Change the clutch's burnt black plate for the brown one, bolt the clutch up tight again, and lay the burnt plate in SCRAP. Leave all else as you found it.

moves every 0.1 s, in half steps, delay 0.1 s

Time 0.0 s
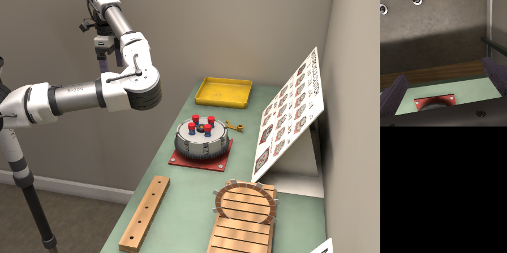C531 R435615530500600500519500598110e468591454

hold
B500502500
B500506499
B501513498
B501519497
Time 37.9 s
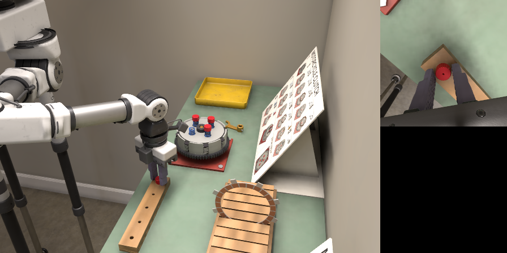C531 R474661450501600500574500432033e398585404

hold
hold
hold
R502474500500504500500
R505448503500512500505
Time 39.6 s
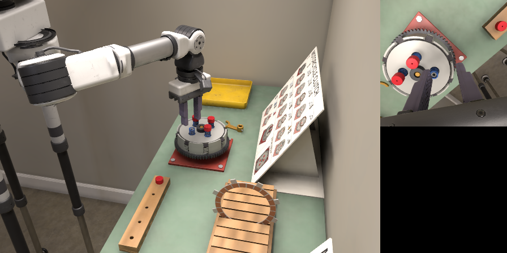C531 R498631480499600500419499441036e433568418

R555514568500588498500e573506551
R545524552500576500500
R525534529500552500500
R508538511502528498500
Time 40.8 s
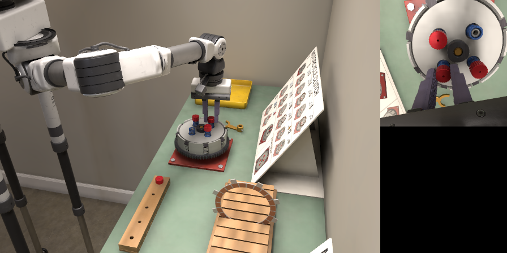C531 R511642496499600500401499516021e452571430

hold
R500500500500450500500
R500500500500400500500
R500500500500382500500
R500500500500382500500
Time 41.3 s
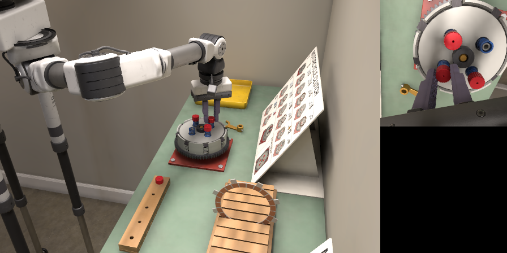C531 R511642496500600500405499469020e452573429

R502500500500382500500
R502500500500382500500e503530493
R502500500500382500500
R500498500500382500500
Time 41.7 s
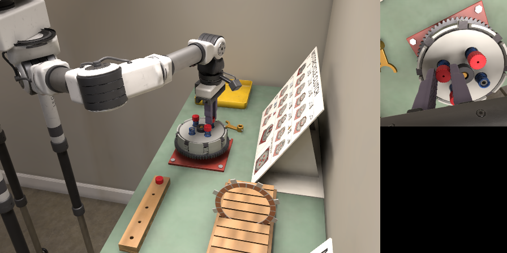C531 R511642496500600499465499406020e452579428

R500500500500382500500
R500500500500382500500
R500500500500382500500
R500500502500382500500
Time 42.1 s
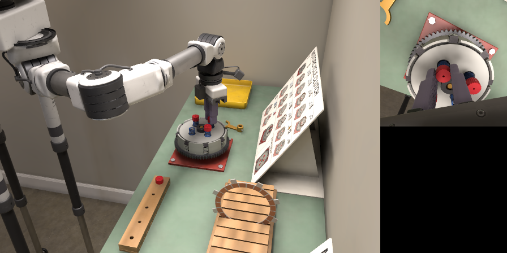C531 R511642496500600500551499414020e453583427

R500500502500382500500
R500500502500382502500
R500500502500382502500
R500500502500382500500
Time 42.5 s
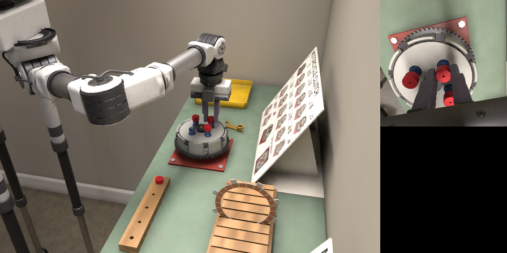C531 R512642496500600500599500486020e453586427

R500500502500382500500e504520501
R500500502500382500500
R500500502500382500500
R500500502500382500500
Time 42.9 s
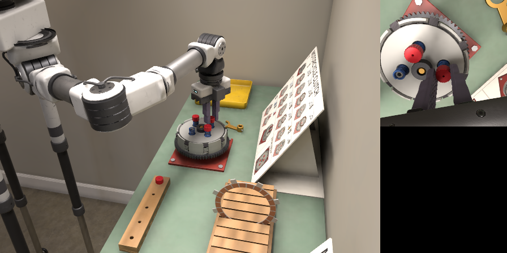C531 R512642496500600500573500568020e454589427

R500500502500382500500
R500498502500382500500
R500498502500382500500
R500500502500388500515
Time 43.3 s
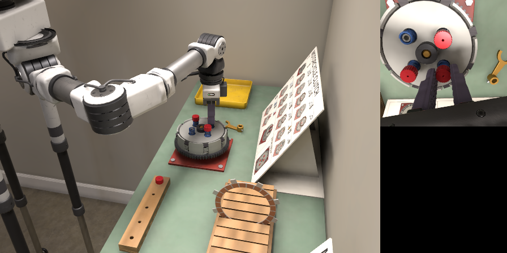C531 R512642496500600500504500600020e454591427

R500500502500418500514
R500500502500452500500
R500500502500478500500
R500500502500502500500
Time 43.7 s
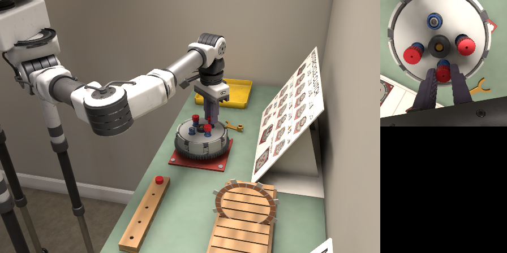C531 R512642496500600500443500582024e454592427

R500500500500550500500e500504500
R500500500500594500500
R500500500500614502500
R500500500500618502500
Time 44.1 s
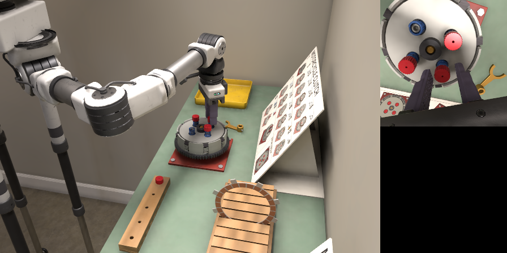C531 R512642497500600500486500599034e454592427

R500500500500618500500
R500500498500618500500
R500500498500618500500e498492498
R500500500500618500500
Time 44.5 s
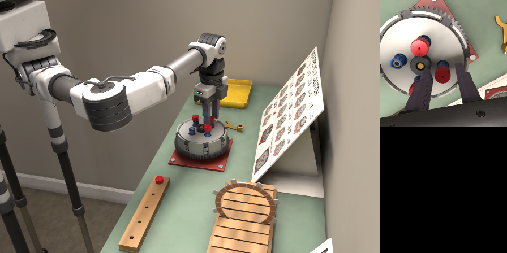C531 R512642496500600500569500573034e454589427

R500500500500618500500
R500498500500618500500
R500498500500618500500e498494498
R500500500500618500500
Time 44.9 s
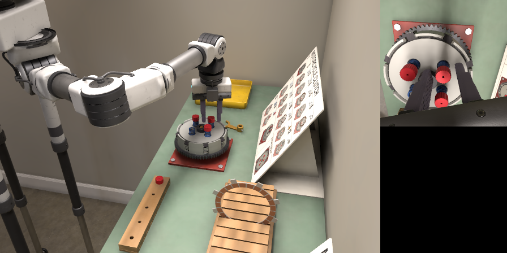C531 R512641496500600500600500492034e453587427

R500500500500618500500
R500500500500618500500
R500500500500618500500
R500500500500618500500
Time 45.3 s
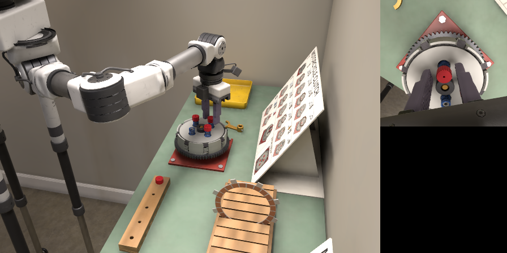C531 R512641496500600500565500424034e453584427

R498500500500618500500
R498500500500618500500
R498498500500618500500
R500498500500618500500
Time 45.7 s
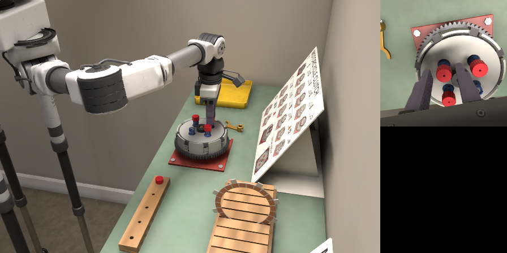C531 R511641496500600500471500404034e452580428

R500500500500616500500e499484504
R500500500500616500500
R500500502500618500500
R500500502500612500466
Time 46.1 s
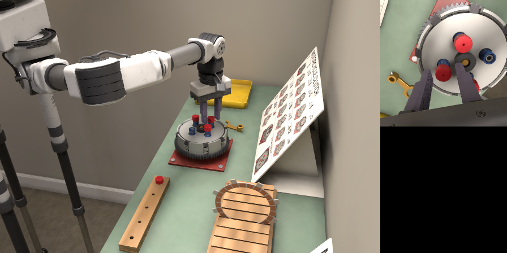C531 R511641496500600500407500462034e452575428

R500502500500582500500
R500500498500548500500
R502500500500522500500
hold
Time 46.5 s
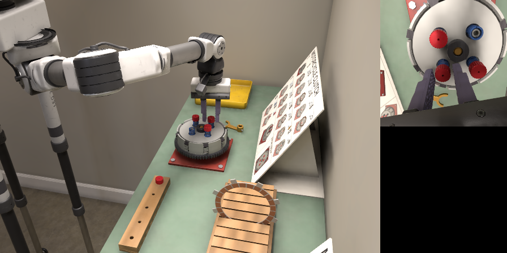C531 R511641496500600500401500515022e451571430

R500500500
hold
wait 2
R500500500500450500500
R500500500500400500500
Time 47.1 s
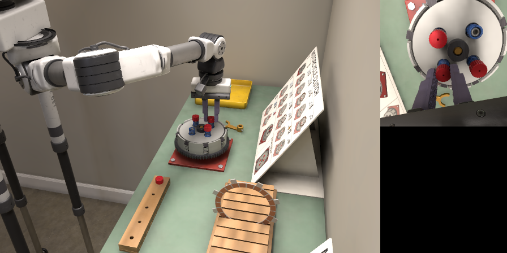C531 R511641496500600500401500516020e452571430

R500500498500384500500
R500500498500384500500e505530495
R500500498500382500500
R500500500500382500500
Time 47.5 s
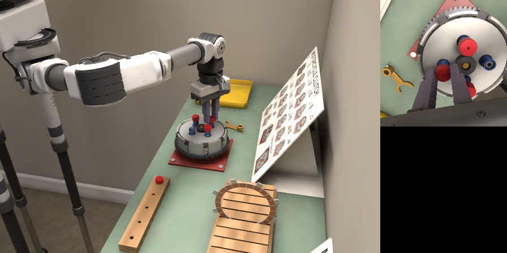C531 R511641496500600500428500431020e452576428

R500500500500382500500
R502500500500382500500
R502500500500382500500
R502502500500382500500
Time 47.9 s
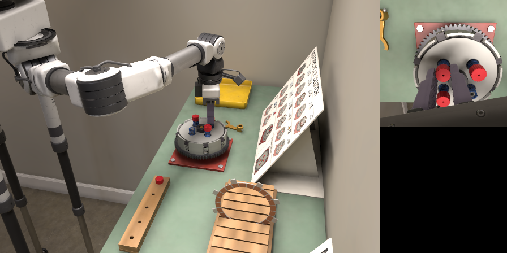C531 R511641496500600500509500400020e452581427

R502500502500382500500
R502500502500382500500
R502500502500382500500
R503500504500382500500e504522499
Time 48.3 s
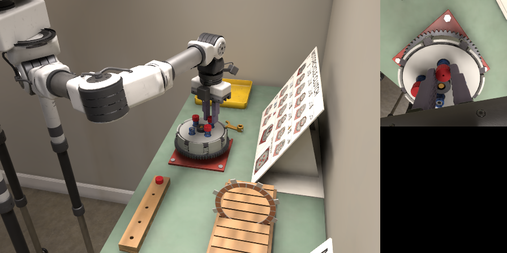C531 R511641496500600500583500444020e453584427

R501500504500382500500
R501500504500382500500
R501500504500382500500
R499500504500382500500
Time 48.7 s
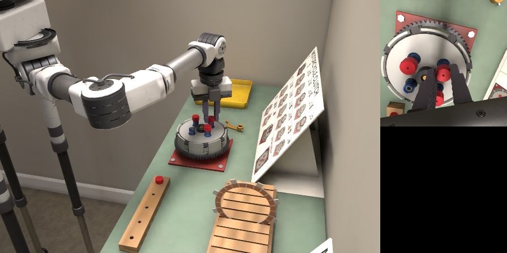C531 R512641496500600500596500529020e453588427

R499500504500382500500
R499500504500380500500
R499500504502380500500
R498500502502382500500
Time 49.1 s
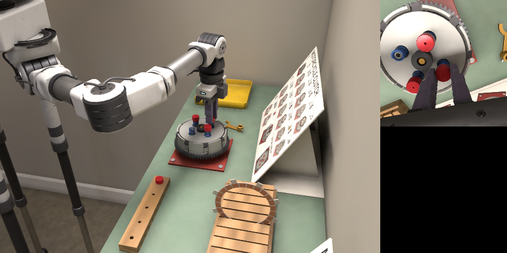C531 R512641496500600500537500593020e454590427

R498500502500382500500
R496500503500388502514
R496500501500418502500e502510502
R496500501500452500500
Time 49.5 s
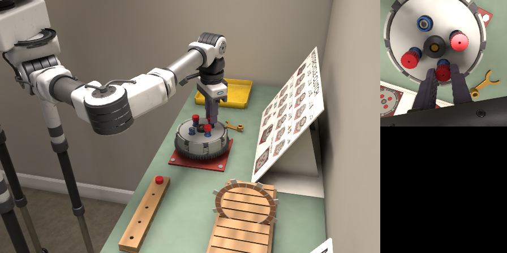C531 R512641496500600500456500590020e454591427

R498500500500478500500
R498500500500502502500
R498500500500550500500
R500502502500594500500
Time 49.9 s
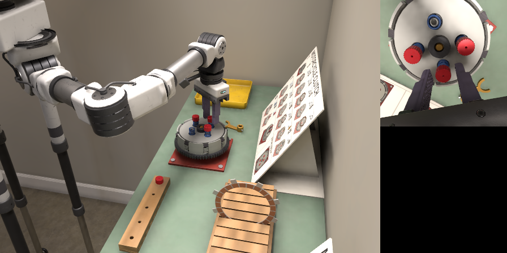C531 R511641496500600500449500586034e454592427

R500502500500614500500
R500500500500618500500e500496500
R500500500500618500500
R500500500500618500500
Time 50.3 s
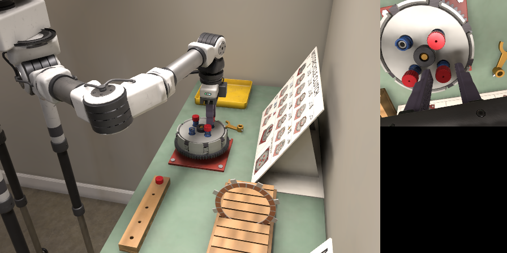C531 R512641496500600500531500595034e454591427

R500500500500618500500
R500500500500618500500
R500500500500618500500
R500498500500618500500
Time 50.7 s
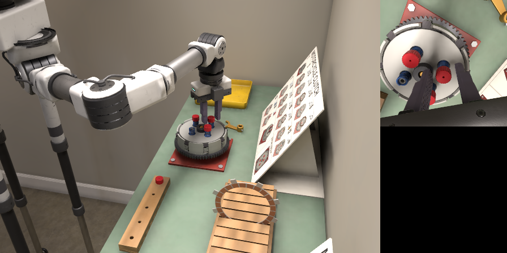C531 R512641496500600500593500536034e454588427

R500498500500618500500
R502500500500618500500e498496498
R500500500500616500500
R500502500500616500500
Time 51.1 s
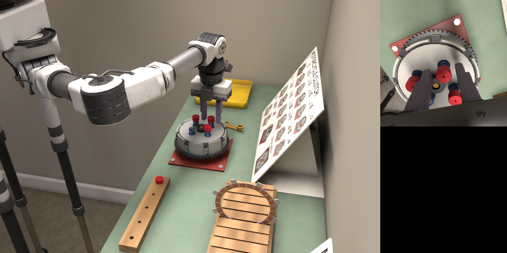C531 R512641496500600500586500449034e453586427

R500500498500618500500
R500500500500618500500
R498500500500618500500
R498500500500618500500
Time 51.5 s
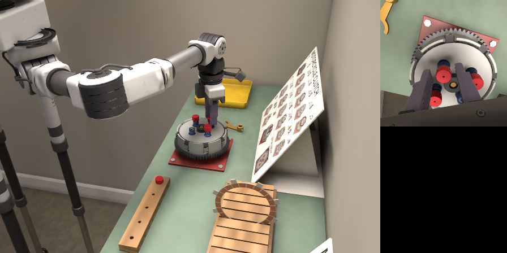C531 R512641496500600500515500401034e453582427

R500500498498618500500
R500498500500618500500
R500500500500618500500e499482504
R500502500500618500500
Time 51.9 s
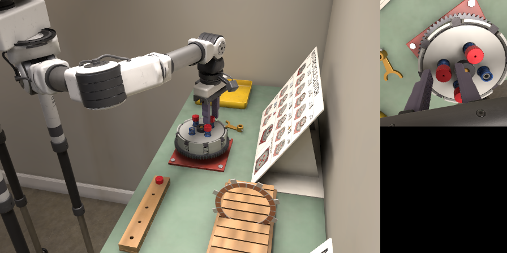C531 R511641496500600500432500426034e452577428

R500500500500618500500
R500498500500612500466
R500498500500582500500
R500500500500548500500
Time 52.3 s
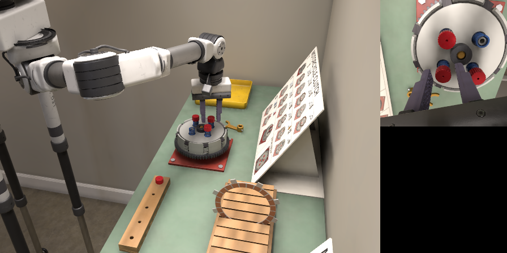C531 R511641496500600500400500494034e451572429

R500500500500520500500
R500500500500506500500
hold
hold
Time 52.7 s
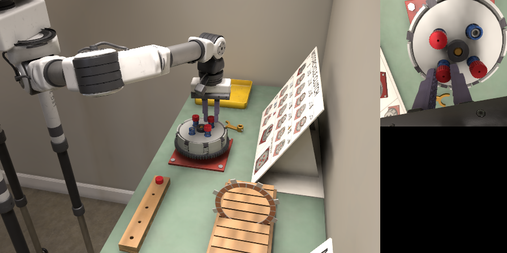C531 R511641496500600500401500516020e451571429

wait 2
R498500500500450500500e503520495
R498500500500400500500
R498500500500382500500
R498498500500380500500
